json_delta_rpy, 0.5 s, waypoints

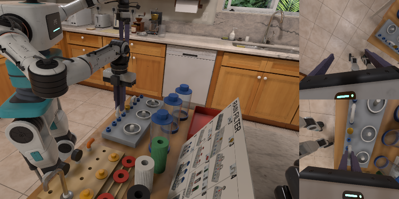R 424 -232 106, -1 0 -100, 86 -50 -1, 11. L 460 252 295, 0 0 -100, 21 -98 0, 128. Base. Camera 422 -960 536, 16 87 -47, 99 -15 5

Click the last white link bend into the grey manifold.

{"right": {"position": {"x": 5.3, "y": 27.9, "z": -10.5}, "rotation": {"roll": 0.3, "pitch": -0.4, "yaw": -0.5}, "grip": 0.00}, "left": {"position": {"x": 0.1, "y": 0.3, "z": 0.1}, "rotation": {"roll": 0.2, "pitch": 0.2, "yaw": -0.4}}, "base": {"forward": 0.1, "left": 0.0, "turn_left": 0.0}}
